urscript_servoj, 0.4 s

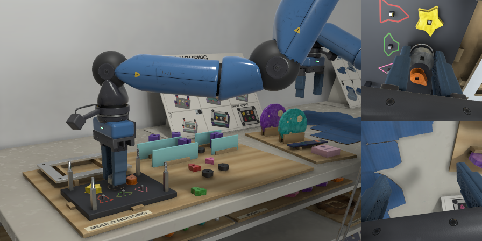R joints 8 11 103 0 -114 -8, 485 -272 141, 0 0 -100, 0 100 0, 94. L joints 46 18 77 0 -94 -139, 405 546 46, 0 0 -100, 100 -6 0, 33. Torso joints 793. Base. Camera -318 960 345, 76 -62 -21, -63 -77 1
servoj([0.1373, 0.1892, 1.8061, -0.0002, -1.9954, -0.1373]) # right
rq_move(0) # right
servoj([0.7957, 0.3064, 1.3396, 0.0015, -1.6483, -2.4302]) # left
rq_move(166) # left
set_torso([0.793])
set_base([0.000, 0.000, 0.0000])

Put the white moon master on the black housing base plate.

servoj([0.7950, 0.3038, 1.3150, 0.0015, -1.6148, -2.4296]) # left
rq_move(255) # left
set_base([0.000, 0.000, -0.0003])
